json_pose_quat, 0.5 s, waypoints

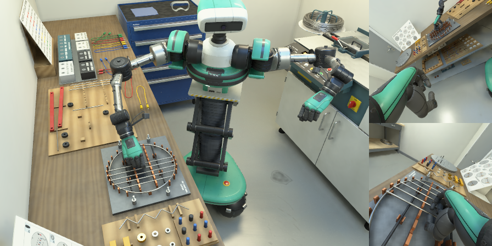R 617 -219 27, -2 24 -97, 85 51 11, 4, tips 18 33 106, 18 61 108, 6 44 73, -10 40 64, -21 39 57. L 371 420 195, 1 0 -100, -68 73 -1, 5, tips 18 -32 106, 18 -61 108, 6 -44 74, -10 -41 66, -22 -39 59. Base. Camera 1446 130 965, -76 -16 -63, -22 98 1
{"right": {"position": [0.617, -0.219, 0.027], "rotation": [0.066, -0.486, -0.866, -0.100], "gripper": 0.004, "thumb": [0.018, 0.033, 0.106], "index": [0.018, 0.061, 0.108], "middle": [0.006, 0.044, 0.073], "ring": [-0.010, 0.040, 0.064], "little": [-0.021, 0.039, 0.057]}, "left": {"position": [0.371, 0.420, 0.195], "rotation": [0.003, -0.365, 0.931, -0.003], "gripper": 0.005, "thumb": [0.018, -0.032, 0.106], "index": [0.018, -0.061, 0.108], "middle": [0.006, -0.044, 0.074], "ring": [-0.010, -0.041, 0.066], "little": [-0.022, -0.039, 0.059]}, "base": [0.000, 0.000, 0.000]}

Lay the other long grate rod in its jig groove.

{"right": {"position": [0.616, -0.221, 0.044], "ring": [-0.010, 0.040, 0.066], "little": [-0.021, 0.039, 0.059]}, "left": {"gripper": 0.006, "middle": [0.006, -0.043, 0.074], "ring": [-0.010, -0.040, 0.065], "little": [-0.021, -0.040, 0.058]}}
